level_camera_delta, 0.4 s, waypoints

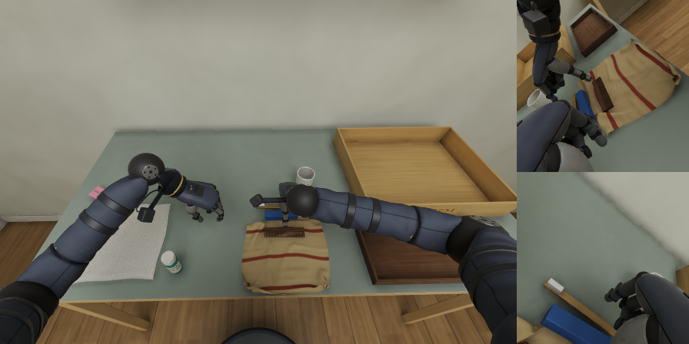R 80 597 374, 0 100 0, -2 0 100, 63, tips 15 -7 125, 15 100 126, 6 43 74, -10 40 66, -21 39 59. L -138 557 314, 2 100 0, -100 2 -2, 22, tips 15 -21 125, 15 -73 126, 7 -44 74, -10 -40 66, -21 -39 60. Base. Head 0 49. Camera 674, 0 75 66, 100 0 0

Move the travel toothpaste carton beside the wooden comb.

R499533509500500500476t500518490i500484489m500500500r500500500l500500501 L500500500500500500501t500500500i500500500m500500499r500500499l500500500 B500500501
